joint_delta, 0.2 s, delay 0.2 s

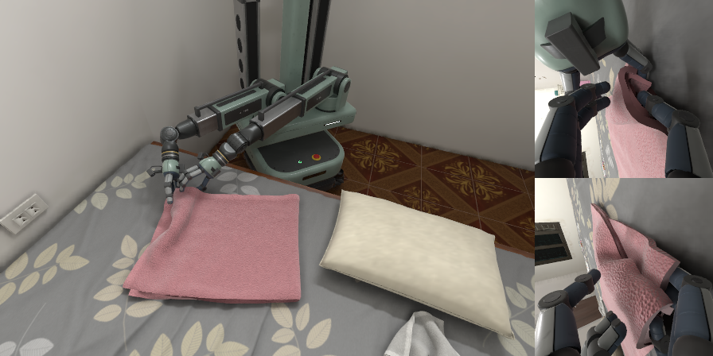R joints 71 91 69 57 -63 108, 421 -681 50, 86 -20 -47, -46 11 -88, 65, tips 0 -41 146, 12 41 147, -12 41 147. L joints -64 90 226 23 -26 -25, 391 -626 60, 24 -88 -41, -10 39 -91, 36, tips 0 27 146, 12 -26 147, -12 -26 147. Torso joints 83. Camera 1068 -612 775, -63 28 -73, 39 92 1

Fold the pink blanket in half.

R500497500505502496499t500500500i500498500m500499500 L494500495488502513499t500501500i500500500m500500500
